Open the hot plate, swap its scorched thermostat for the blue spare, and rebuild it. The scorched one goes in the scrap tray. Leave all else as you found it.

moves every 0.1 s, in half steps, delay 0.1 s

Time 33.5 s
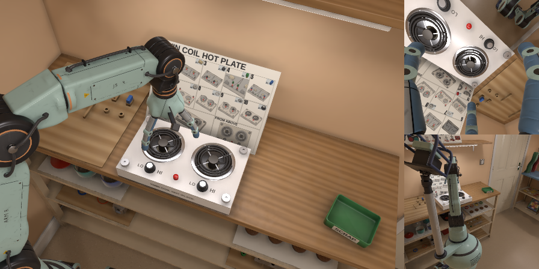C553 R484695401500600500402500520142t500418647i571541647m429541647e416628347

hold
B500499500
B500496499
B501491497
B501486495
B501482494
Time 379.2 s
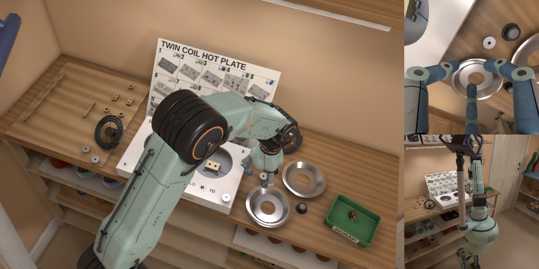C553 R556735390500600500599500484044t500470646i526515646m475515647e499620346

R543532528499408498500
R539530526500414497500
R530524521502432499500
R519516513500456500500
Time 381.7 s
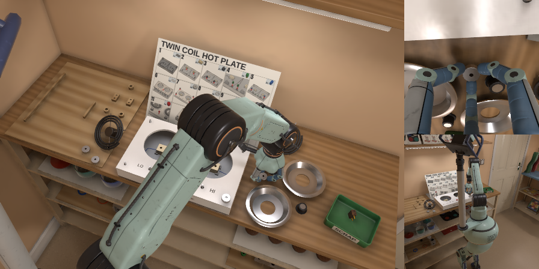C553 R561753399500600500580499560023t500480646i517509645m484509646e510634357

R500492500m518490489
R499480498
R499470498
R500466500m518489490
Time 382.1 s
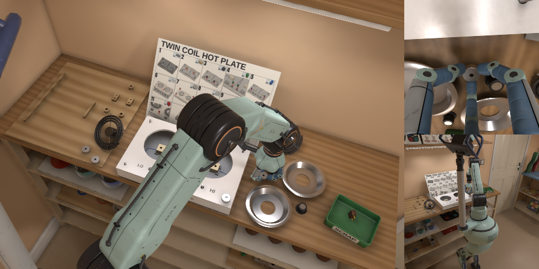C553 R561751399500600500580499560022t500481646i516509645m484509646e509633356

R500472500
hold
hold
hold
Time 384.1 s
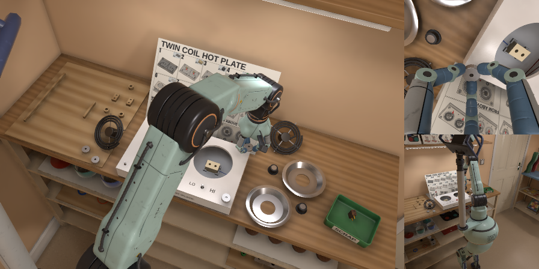C553 R546728412499600500404499526022t500481646i516509645m484509646e496624354

R477498519500408500500
R478498518500414500500
R485498513500434500500
R490500507502456499500
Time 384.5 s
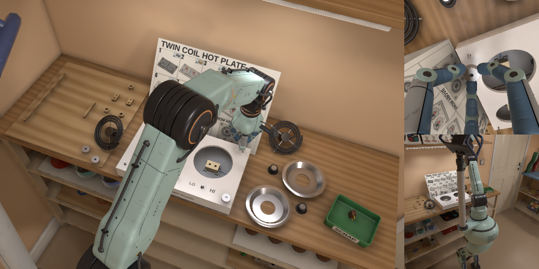C553 R541727416499600499409499459022t500481646i516509645m484509646e494624356

R495500504502476499500
R498500501500492500500
hold
hold
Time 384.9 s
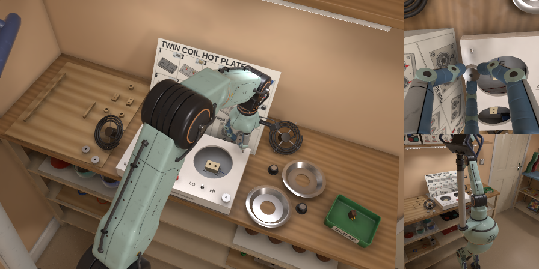C553 R540727417500600500420500440022t500481646i516509645m484509646e494623356

R509510496
R519522492i482491491m517489490
R520534490
R517538493502500499500
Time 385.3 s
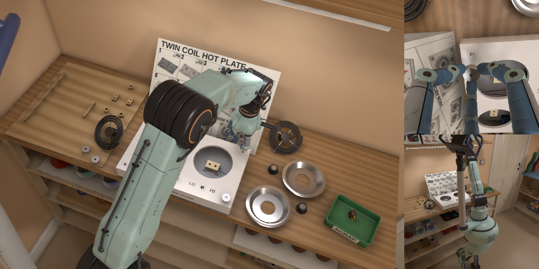C553 R542729416500600500420500441022t500481646i516509645m484509646e495624356

R510532497
R504524499
R500514500
R500510500
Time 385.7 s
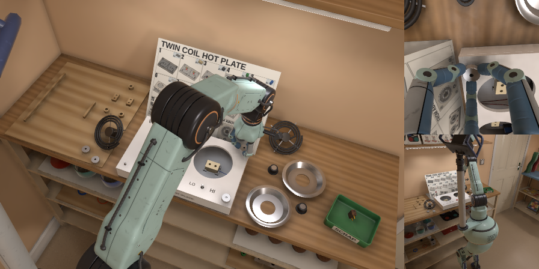C553 R544736415500600500420500440022t500481646i516509646m484509646e498627358

hold
Ri483489490
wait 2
R500502500500502500500
R500502500500506500500
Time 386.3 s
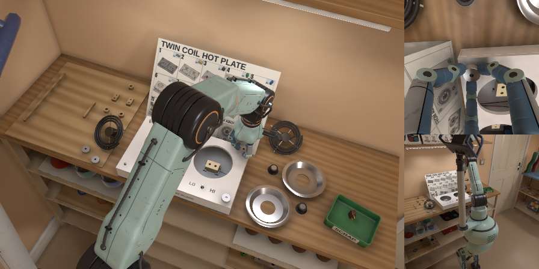C553 R544738415500600500420500441022t500481645i516509646m484509646e498627359

R500502500500512500500
R500502500500524500500
R500502500500558500500
R503502500500596500500
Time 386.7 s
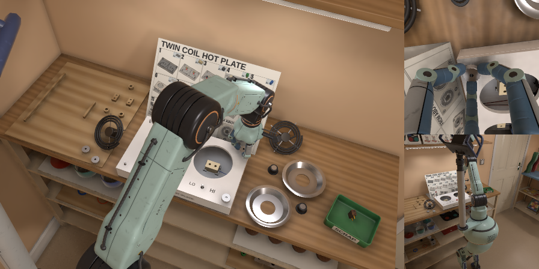C553 R544738415500600500414500449022t500481645i516509646m484509646e498627359

R503502500501614502500
R500502500501616502500
R500502500501616502500
R500502500500616503500
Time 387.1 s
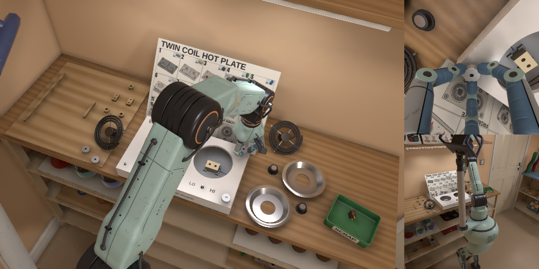C553 R544738415500600501403500525022t500481645i516509646m484510646e498627359

R502502499498614501500
R502502499500616500500
R500502500500616500500
R500502500501614502500
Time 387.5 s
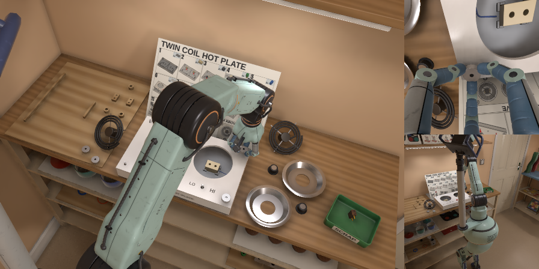C553 R544738415500600500458500591022t500481645i517509646m484510646e498627359

R500502500501616502500
R500502500501616502500
R500502500500616500500
R500502500500616500500
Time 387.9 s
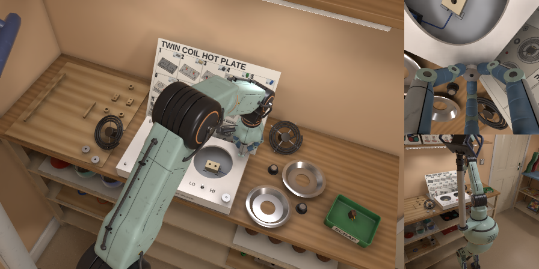C553 R544738415500600500542500591022t500481645i517509646m484510646e498627359

R500502500501614502500
R500502500501614502500i482491490m517488490
R500502500500614500500
R500502500500618500500
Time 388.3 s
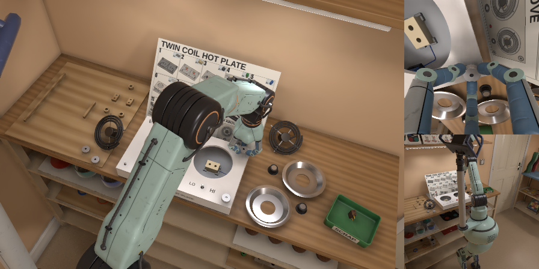C553 R544738415500600500597500526022t500481645i517509646m484510646e498627359

R500502500501616502500
R500502500501614502500
R500502500500616500500
R500502500500616500500
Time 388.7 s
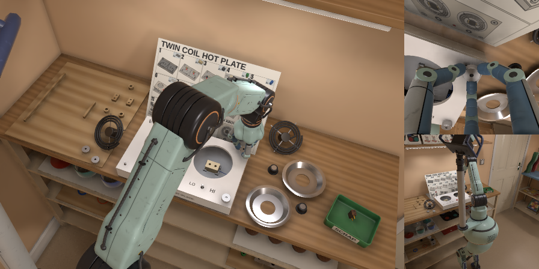C553 R544738415500600500581500442022t500481645i516509646m484509646e498628359

R500502500500616500500
R500502500501616502500
R500502500501616502500
R500502500500608500500
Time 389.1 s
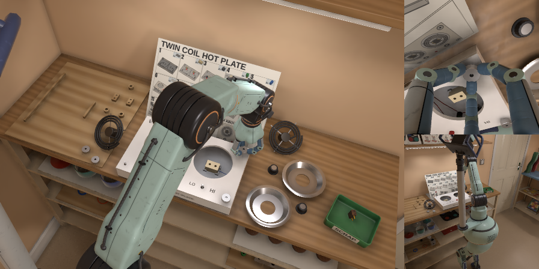C553 R544738415500600500508500400022t500481645i516509646m484509646e498628359

R500502500500568500500
R500502500500524500500
hold
hold
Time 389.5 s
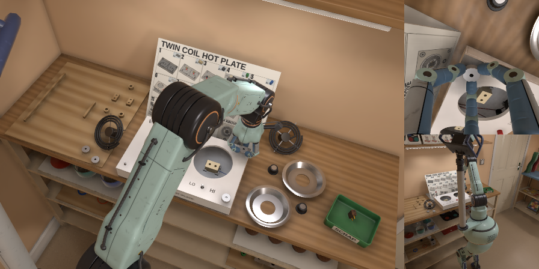C553 R544738415500600500457500410022t500481645i516509646m484509646e498627359

R503502500500494500500t500511495i486493493m513491493
R503502500500488500500t500504498i495498498m505497498
R501500502500480500500t500499500i501500500m499500500
R501498502500466500500t500497500i503501500m498502500
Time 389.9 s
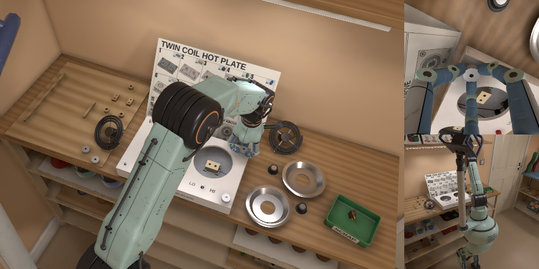C553 R544738415500600500460500408022t500481645i516510646m483509646e498628359

R501500502500434500500t500495500i505501500m497502500
R500500500500402500500
R500500500499388498500t500498500m499502500
R500500500500386497500t500499500i502501500m498502500
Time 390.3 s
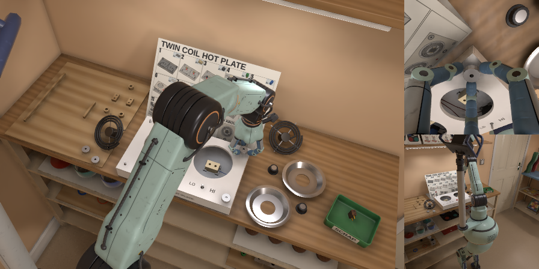C553 R544738415500600500507500400031t500476646i520511646m480511646e498628359

R500500500500384500500t500499501i502502501
R502498499500386500500t500498501m498501500
R502500499500386500500
R500500500500386500500
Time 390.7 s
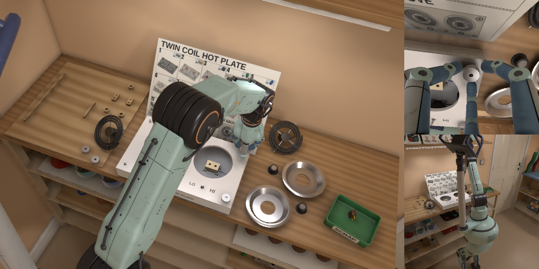C553 R545738415500600500581500441035t500475646i522513647m478513646e498628359

R500500500500386500500
R500500500499386498500
R500500500499386498500
R500500500500386500500
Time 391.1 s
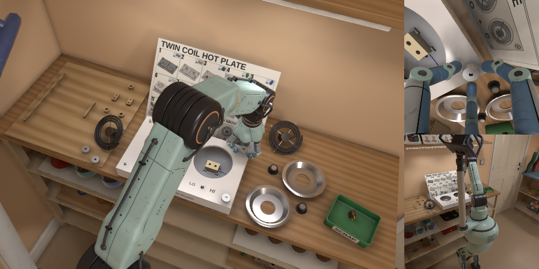C553 R545738415500600500597500523036t500474647i523513647m477513646e498628359

R500500500500386500500
R500500500500386500500
R500500500499386498500
R500500500499386498500
